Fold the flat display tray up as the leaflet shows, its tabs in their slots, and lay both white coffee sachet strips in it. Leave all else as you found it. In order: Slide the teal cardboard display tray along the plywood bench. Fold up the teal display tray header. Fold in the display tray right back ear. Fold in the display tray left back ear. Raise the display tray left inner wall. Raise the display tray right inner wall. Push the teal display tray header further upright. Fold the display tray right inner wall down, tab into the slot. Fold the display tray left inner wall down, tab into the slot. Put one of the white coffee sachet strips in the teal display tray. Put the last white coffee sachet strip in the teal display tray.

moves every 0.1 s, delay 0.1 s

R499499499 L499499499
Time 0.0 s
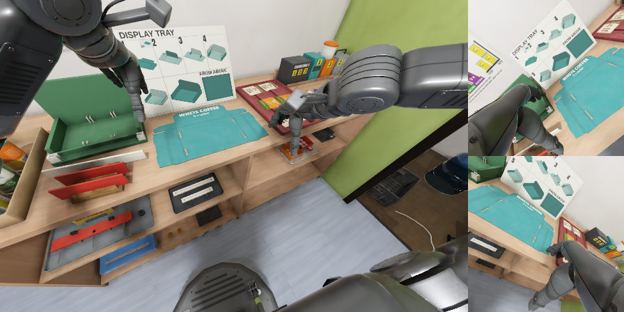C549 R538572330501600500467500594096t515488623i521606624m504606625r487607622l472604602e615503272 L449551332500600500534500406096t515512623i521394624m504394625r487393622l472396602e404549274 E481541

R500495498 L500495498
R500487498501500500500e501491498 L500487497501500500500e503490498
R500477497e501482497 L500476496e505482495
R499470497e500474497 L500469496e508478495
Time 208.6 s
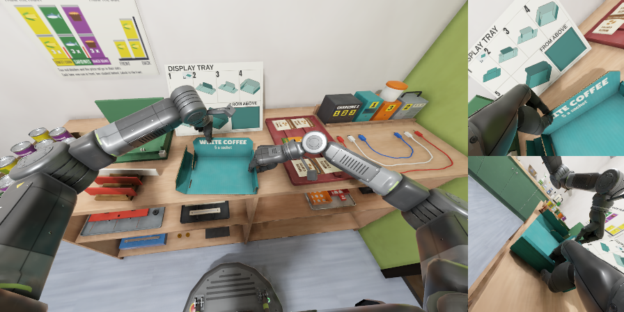C548 R524616341469594516405469496000t514544621i515563624m506546563r490543556l478541551e618582284 L479597366501600497499497400000t515461624i517450625m506455562r490457556l478458551e412564302 E495544

R500498498508500501500
R500498498508500501500
R500498498506499502500
R500499499503500501500t501521490i505473488
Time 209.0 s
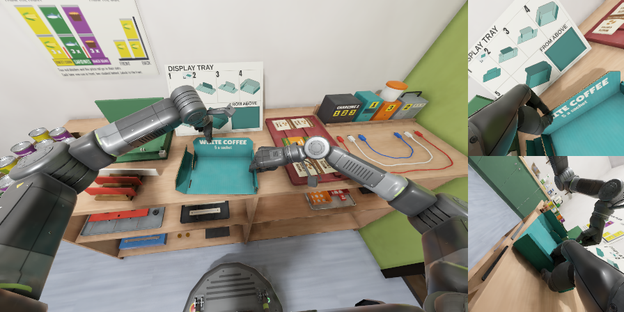C548 R524616341467591526406468492000t515545620i516563624m506546563r490543556l478541551e620583282 L479597366501600497499497400000t516461624i517450625m506455562r490457556l478458551e412564302 E495544

hold
R500498499500500500500
hold
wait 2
R498499499500501495500
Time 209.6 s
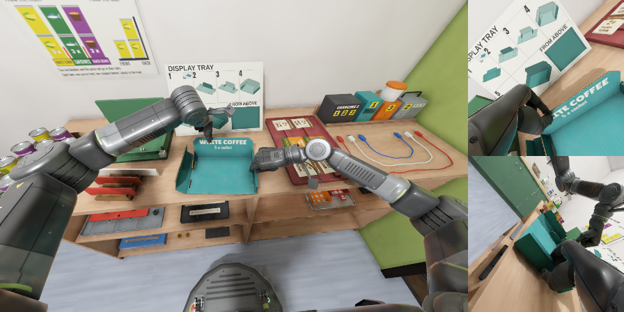C548 R524616341467591527406468492000t515545621i515563624m506545563r490543556l478541551e620583281 L479597366501600497499497400000t516461624i517450625m506455562r490457556l478458551e412564302 E495544

R497500499499502491500
R497499499499503488500
R497500499499504487500
R497499500499504486500
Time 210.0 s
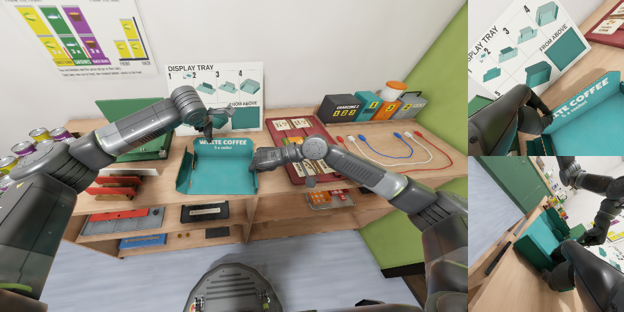C548 R524616341481595526402481496000t514545621i515562624m506545563r490543556l478541551e618580286 L479597366501600497498497400000t516461624i517450625m506455562r490457556l478458551e412564302 E495544

R497500500499503487500
R498499500499503487500e491491516
R498500500499503487500
R498500500499504486500
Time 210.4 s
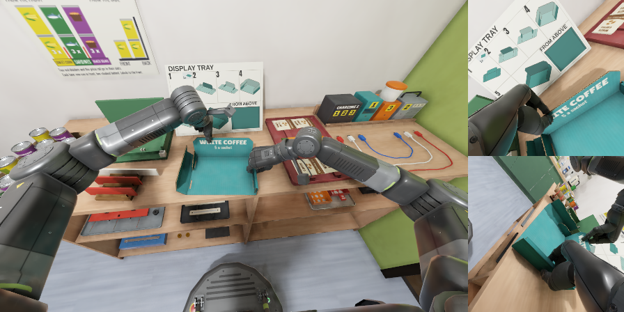C548 R524616341497597525400497500000t514544622i515562624m506545563r490543556l478541551e614577292 L479597366501600497499497400000t516461624i517450625m506455562r490457556l478458551e412564302 E495544

R498501500500504487500
hold
R500501500500501496500
Rt501524488i505475489
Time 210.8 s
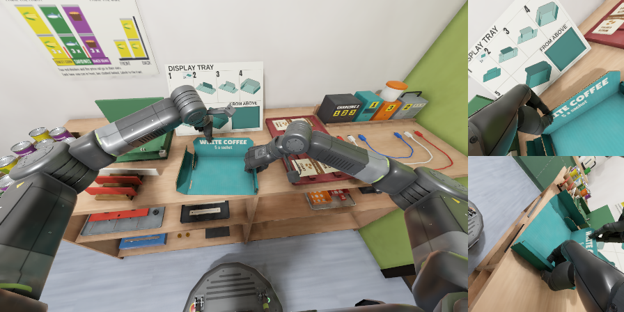C548 R524616341511596525401510504000t514543622i516561624m506545563r490543556l478541551e611576296 L480597366501600497498497400000t516461624i517450625m506455562r490457556l478458551e413564302 E495544

hold
hold
R501502500500500499500t500520490i504478491 Lt504470486
R500503500500500497500t499517492i504481493
R500504500500500496500t498516493i503483494
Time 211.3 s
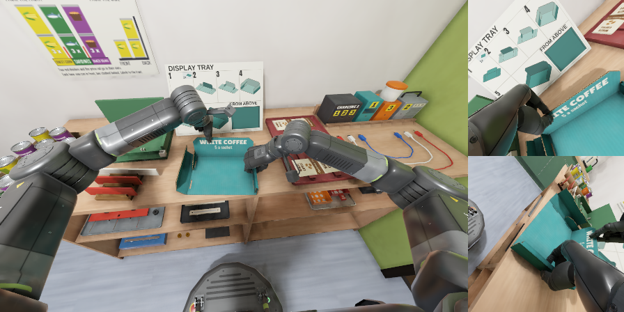C548 R519619337513596525401512506000t514543622i516561624m506545563r490543556l478541551e605579292 L475601363501600497497497400000t515461624i517450625m506455562r490457556l478458551e407567300 E495544

R499504500499501496500t499514494i503484495
R499505500499501496500t498514494i501485495
Rt498513494i502486495
R500505500500500497500i502487496
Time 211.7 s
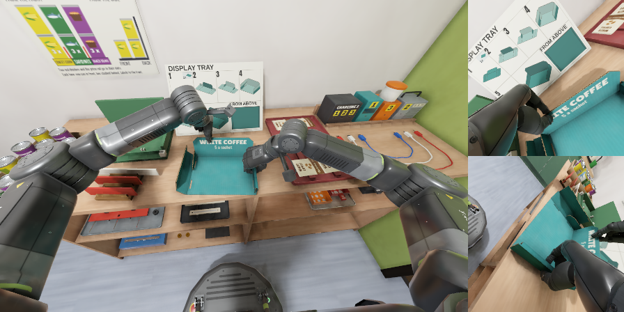C548 R524616341517596524401516506000t514542623i516561624m506545563r490543556l478541551e608575299 L480597366501600497498497400000t515461624i517450625m506455562r490457556l478458551e413564302 E495544

Rt499514494i503488496
hold
Ri502489497
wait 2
R501505504499499500500 L499507502
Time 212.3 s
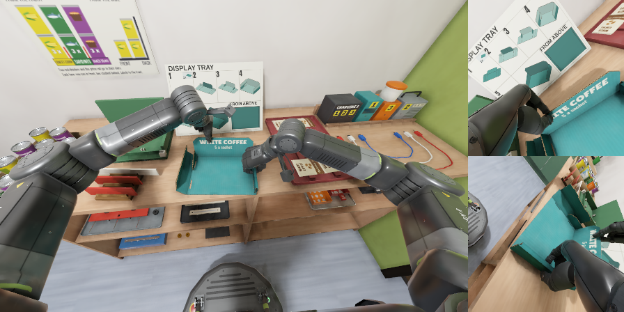C548 R523616341518595525402517506000t514541622i517561624m506545563r490543556l478541551e608575299 L480597366501600497498497400000t515461624i517450625m506455562r490457556l478458551e413564302 E495544

R501505509499498500500 L499507505499499500500
R501505512 L498507507499498500500t504470485i506530483
R500505513500497500500 L498507508499498500500
R500505514500497500500 L498506509499498500500
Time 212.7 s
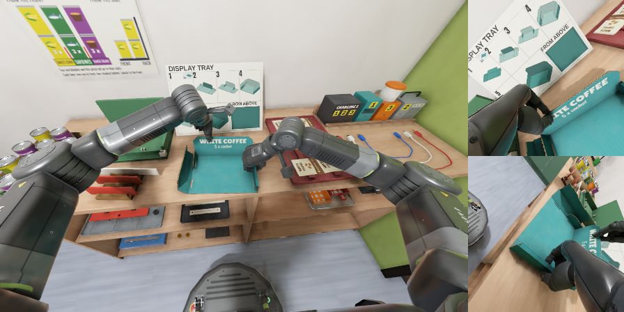C547 R524616345517595525402517503000t514541623i517560624m506545563r490543556l478541551e607575301 L479597369501600497501497400000t515462624i517450625m506455562r490457556l478458551e414564303 E495544

R500504514499497500500t499514494i501491497 L497506510499498500500
R499504514499498500500 L497506509499497501500
R499504514500498500500 L498505509
R500504513500497500500 L498505509499498501500
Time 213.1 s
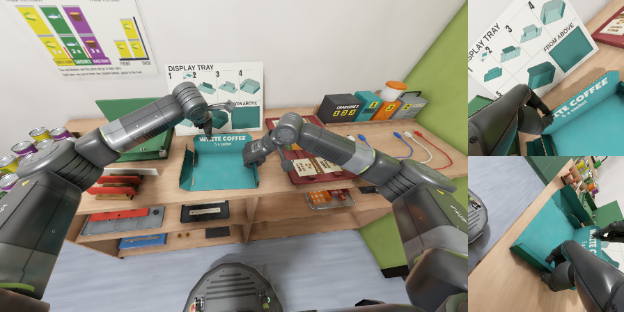C548 R524616350517595525401517500000t514540623i517560624m506545563r490543556l478541551e605575302 L479597372501600496504496400000t515462624i517450625m506455562r490457556l478458551e415563304 E495544

R501504512 L498505508499498500500
R501504509 L498505505
R500504504500499500500
L499505501
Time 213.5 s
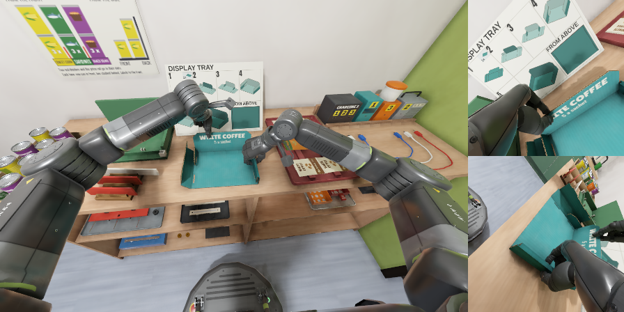C548 R524616352516595526401517499000t514541622i517560624m506545563r490543556l478541551e604575302 L478597373501600496505496400000t515462624i517450625m506455562r490457556l478458551e417563304 E495544

hold
Rt500515494
L499506500t502484494i503516493
L499505500t500499500i500501500
L499504500t500501500i500499500
L498502500t500501500i500498500
L498498500t500501500i500498500
L498493500t500502500i500498500
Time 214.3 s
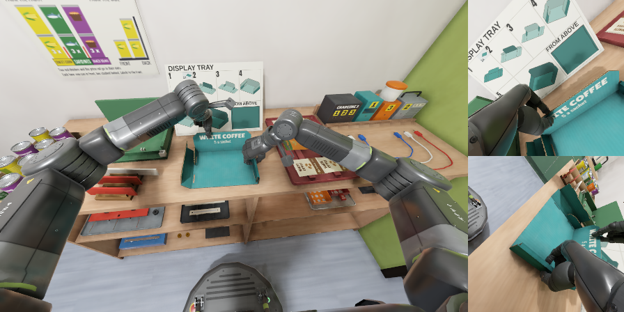C548 R519620348516595525401517500000t514541622i517560624m506545563r490543556l478541551e599578297 L474601370501600496504496400000t515464624i517448625m506455562r490457556l478458551e411566302 E495544

L499487500t500508500i499489500m500501504r500500503l500501503
R500504500 L499483500t500513500i498484500r500501504
L497484497502503500500i498485500m500501508r500502507l501502506
L493490492504510500500t500505500i499491500m500500505l500501504
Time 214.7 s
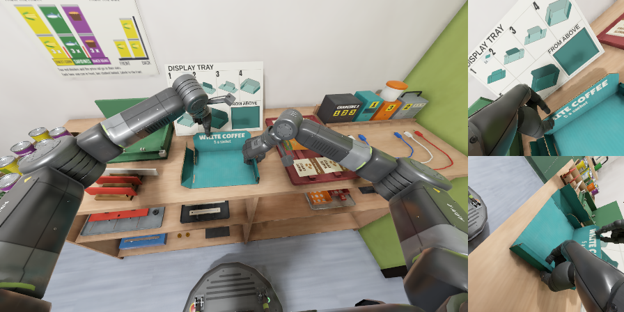C548 R519620348516595525401517500000t514541622i517560624m506545563r490543556l478541551e599578297 L473595370501600496503496400016t515475625i515434625m507456567r490459560l478460554e411564302 E495544

L489497488506515499500m500500504r500500504l500500503e472502486
L487499487506518499500m500500502r500500502l500500502
L487499486507518499500m500500502r500500502
L488499486507518499500m500500502
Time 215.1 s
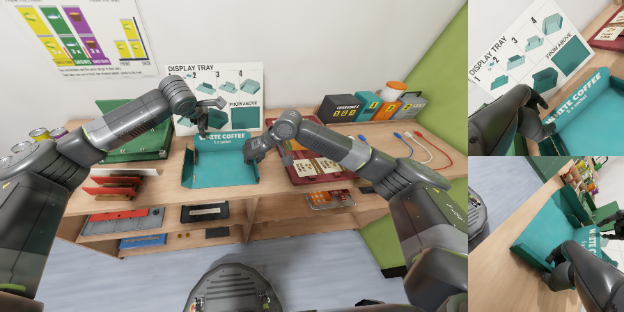C548 R524617353516595526401517499000t514541622i517560624m506545563r490543556l478541551e604575302 L473591369501600505482505402018t515476625i515430625m507456571r490459564l478460558e405562298 E495544

L488499485506517499500m500500502r500500502l501500501
L488499486506517499500
L487499486506518499500m500500502
L487499487507518499500l500501501
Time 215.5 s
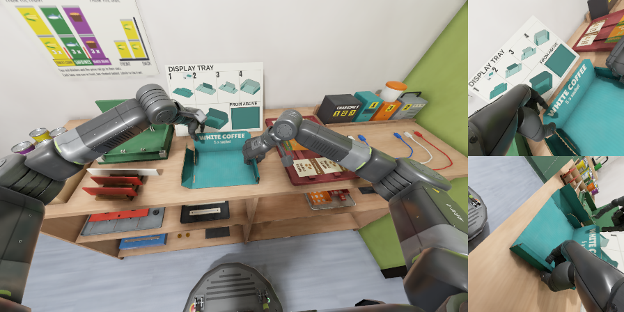C548 R524617353516595526401517499000t514541622i517560624m506545563r490543556l478541551e604575302 L470591365504599512463512408018t515476625i515430625m507456573r490459566l479460559e395565291 E495544

L487499487507518499500
L488500487507518500500
Rt501516494i501492498 L487500487506518499500
L487501488505518499500
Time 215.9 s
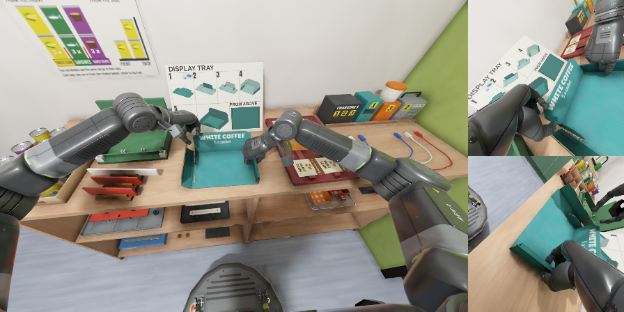C548 R524617353516595526401517499000t514541622i517560624m506545563r490543556l478541551e604575302 L464591360509597520439522424018t515476625i515430625m507456574r490459566l479461560e387566282 E495544

L486503489504518498500
L486504489504519498500
L485505490504519498500
L485505490504519498500
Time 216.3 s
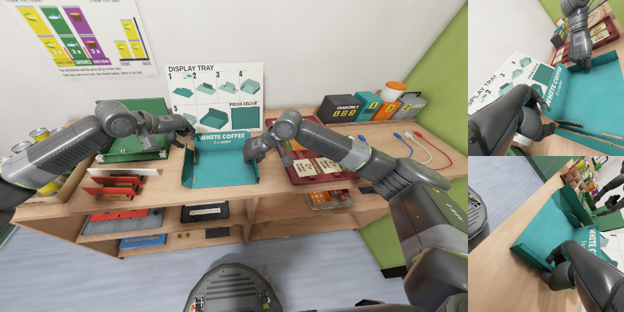C548 R524617353516595526401517499000t514541623i517561624m506545563r490543556l478541551e604575302 L459593356517596523423527442018t515476625i515430625m507456574r490459566l479461560e382567275 E495544

L485505490504519498500
L485505490504519498500
L485505490504518498500e496505492
L486506490503519498500
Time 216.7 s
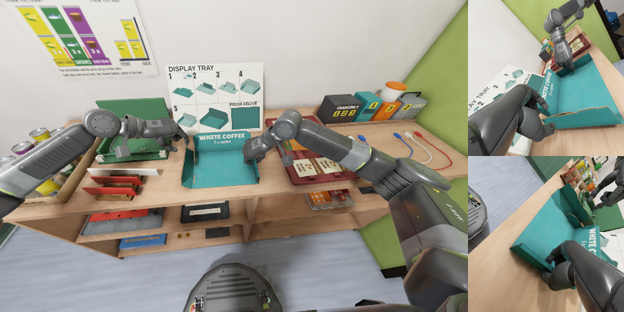C548 R524617353516595526401517499000t514541623i517561624m506545563r490543556l478541551e604575302 L454595352525594523412532464018t515476625i515430625m507456574r490459566l479461560e379570270 E495544

L486505490503519498500
L485505490504519498500
L486506490504518498500
L487510491504516498500
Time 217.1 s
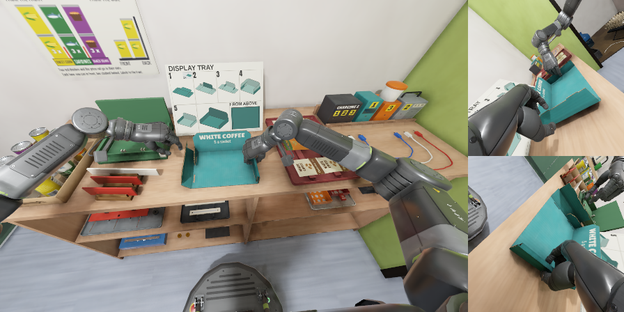C548 R524616353516595526401517499000t514541623i517561624m506545563r490543556l478541551e604575302 L448597348533592520407536489018t515476625i515430625m507456574r490459566l479461560e379573269 E495544

L491514494503512498500
L495519497501506497500
L499521499500503497500
L501519500500501497500
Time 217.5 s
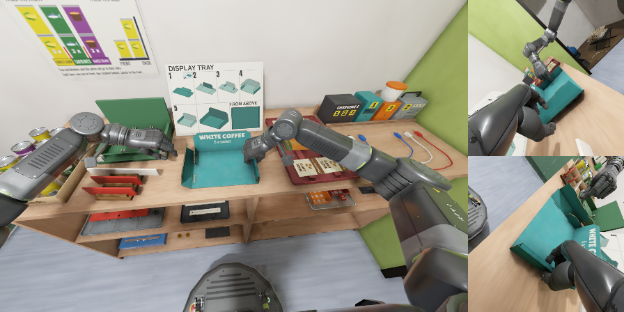C548 R524616353516595526401517499000t514541623i517561624m506545563r490543556l478541551e604575302 L446604346539590519408540500018t515476625i515430625m507456574r490459566l479461560e381577269 E495544

L502513500
hold
hold
hold
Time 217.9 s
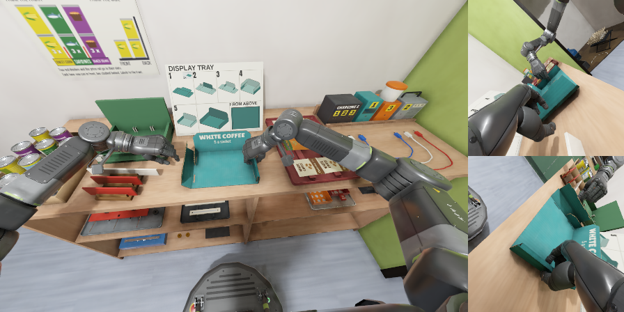C548 R524616353516595526401517499000t514541623i517561624m506545563r490543556l478541551e604575302 L446607346540589519409541501018t515476625i515430625m507456574r490459566l479461560e381579268 E495544

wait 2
Rt502516493 L501499500
hold
L501500501
hold
L501499500
hold
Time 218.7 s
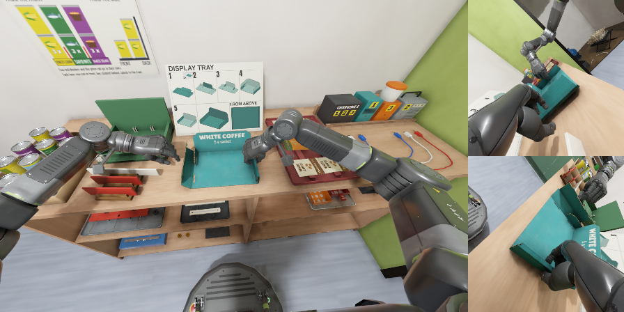C548 R524616353516595526401517499000t514542623i517561624m506545563r490543556l478541551e604575302 L446607347540590519409541500018t515476625i515430625m507456574r490459566l479461560e382579269 E495544

hold
L503498499500500498500
L506497499500500497500e500499500
L509496499500501497500
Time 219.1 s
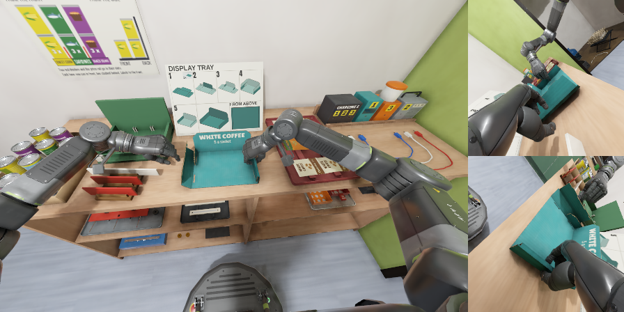C548 R524616353516595526401517499000t514542623i517561624m506545563r490543556l478541551e604575302 L448607347542589519410543500018t515476625i515430625m507456574r490459566l479461560e382579268 E495544

L509495499500501498500
L510497499
L510498500
L510498500
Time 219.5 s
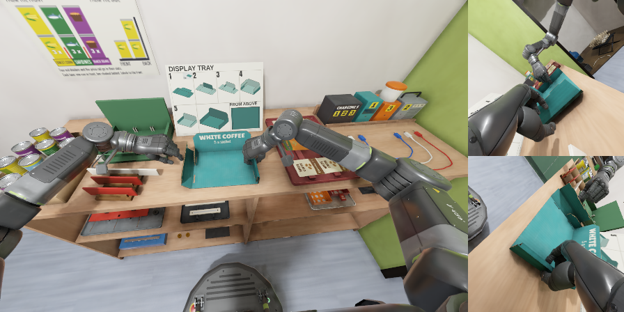C548 R524617353516595526401517499000t514542623i517561624m506545563r490543556l478541551e604575302 L451606346544588518410544501018t515476625i515430625m507456574r490459566l479461560e382579270 E495544

L510498501
L510499500
L510500500
L510500500
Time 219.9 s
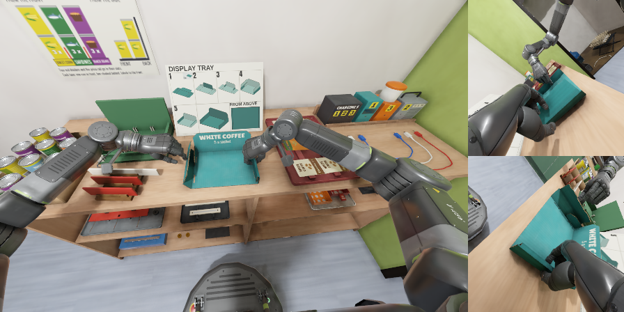C548 R524617353516595526401517499000t514542623i517561624m506545563r490543556l478541551e604575302 L455605347544588518410545501018t515476625i515431625m507456574r490459566l479461560e383580271 E495544

L510501500
L511502500
L511503500i500499500
L511503500
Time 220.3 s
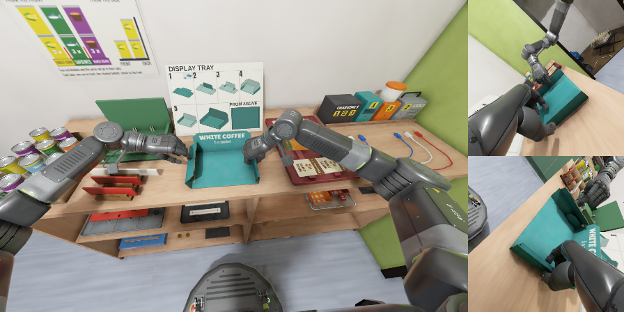C548 R524617353516595526401517499000t514542623i517561624m506545563r490543556l478541551e604575302 L458606347544588518410545501018t515476625i515431625m507456574r490459566l479461560e385581272 E495544

L510503500
L509503500
L509503500
L509503499
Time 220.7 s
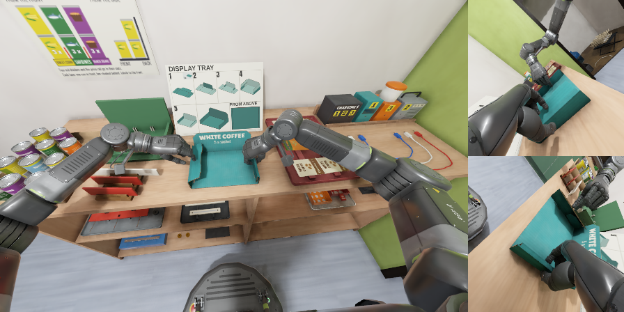C548 R524617353516595526401517499000t514542623i517561624m506545563r490543556l478541551e604575302 L462607347544588518410545501018t515476625i515430625m507456574r490459566l479461560e386582273 E495544

L509504499500500501500i500499501
L509505500500499504500
Rt502517492 L509505501500499506500e501493507
L506503501500499505500
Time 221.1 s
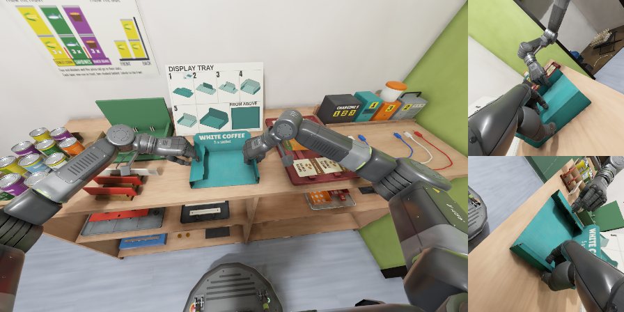C548 R524617353516595526401517499000t514542623i517561624m506545563r490543556l478541551e604575302 L465609347541589518409542501018t515476625i515429626m507456574r490459566l479461560e387581275 E495544

L503501500500499503500i500501500
hold
L500500500
Li500501499
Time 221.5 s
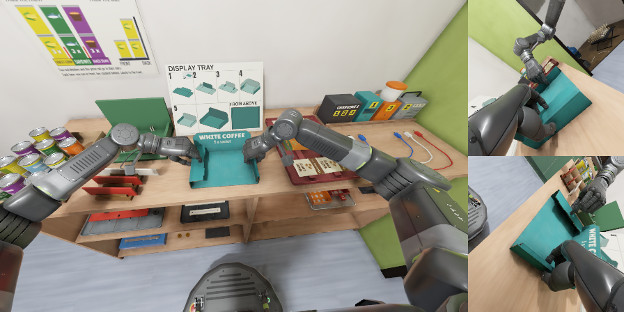C548 R524616353516595526401517499000t514542622i517561624m506545563r490543556l478541551e604575302 L466609347538591519408539500018t515476625i515429626m507456574r490459566l479461560e386580275 E495544

L500501500500500502500t500498500i500504499
L500503501500500505500t500491498i501511498m500500499r500500499l500499499
L500504502499499507500t502481495i503522495m500500497r500500497l501499498
L501503502499498508500t503472490i505530489l501500497
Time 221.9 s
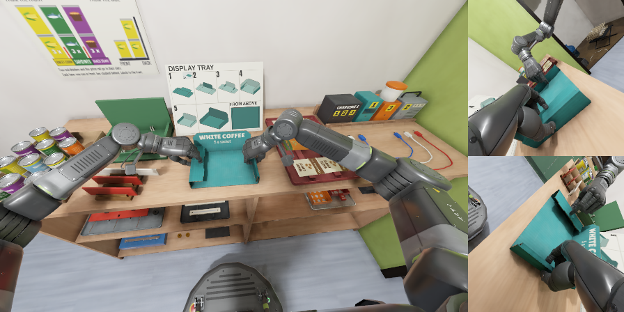C548 R524616353516595526401517499000t514542622i517561624m506545563r490543556l478541551e604575302 L466610348532593518406533499009t516470623i516437625m507456572r490459564l479460558e387579276 E495544

L502503501499498508500t501481494i503520493m500500497r500500497l501500497
Rt502516493i500492498 L503503500500499509500t500486496i501511496m500500497r500500497
L503504500500499509500t499492498i499505498m500500497r500500497l500500498
L503504500499499508500t500492498i500505499m500500497r500500497l500499498
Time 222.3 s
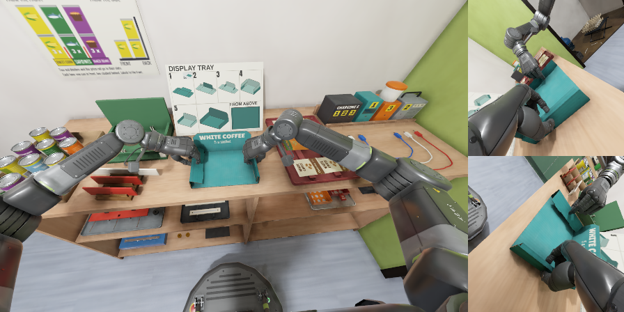C548 R524617353516595526401517499000t514542622i516561624m506545563r490543556l478541551e604575302 L466611348522596519403523497006t516469623i516440624m507456569r490459561l479461556e387576279 E495544

L503505501499499508500i501504499m500500497r500499498
L503506501499499508500t500497500i500500501
L502507500499499509500
L502507500499499509500m500500501
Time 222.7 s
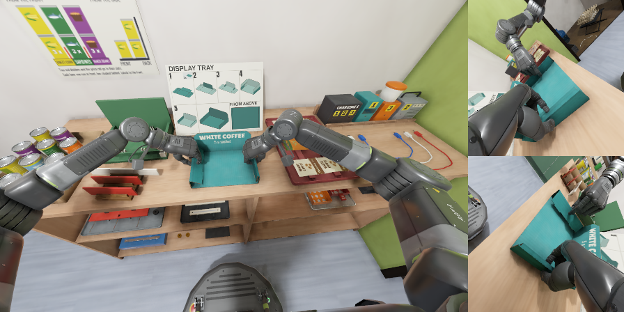C548 R524617353516595526401517499000t514542622i516561624m506545563r490543556l478541551e604575302 L466611348512598518401514495008t516470624i516438624m507456567r490459560l479460554e388573281 E495544

L502507500499498509500t500496499m500500501
L502508500499498509500m499500500
L501508500499499508500t500497499i500500499r499499499l500500499
L501508501499499508500t500499499i500499500
